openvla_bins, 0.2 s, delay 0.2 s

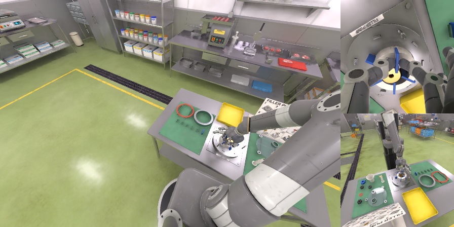R 423 205 859, -5 52 85, -49 -75 43, 6, tips 0 -16 176, 30 95 176, 0 13 178, -30 99 175. Base. Camera 911, 0 -60 -80

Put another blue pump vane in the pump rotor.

128 128 128 128 128 128 38 128 129 128 128 135 123 128 128 128 128 134 123 128 128 128
